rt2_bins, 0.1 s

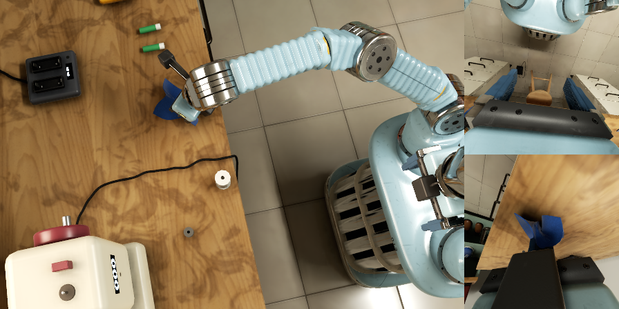R 682 -298 19, 31 -29 -91, 69 73 0, 5. L 312 21 181, 0 0 -100, 0 100 0, 94. Camera 647 85 920, -5 -26 -96, -98 21 -1

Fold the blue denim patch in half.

0 128 128 130 128 128 128 238 128 128 128 128 128 128 0
